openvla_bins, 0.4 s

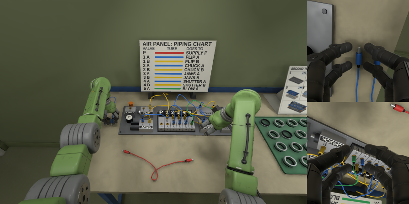R 257 121 696, -15 47 87, -86 36 -35, 21, tips 18 -19 146, 18 18 146, -18 19 146, -18 -18 146. L -249 109 880, 1 73 68, -99 8 -7, 18, tips 18 17 146, 18 -17 147, -18 -17 146, -18 17 146. Base. Head 0 46. Camera 743, 0 -70 -72

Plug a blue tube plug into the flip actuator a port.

128 128 128 128 128 128 43 128 128 128 128 128 128 128 128 128 128 128 128 127 131 132 126 128 128 37 128 128 128 128 128 128 128 128 128 128 128 128 128 128 128 128 128
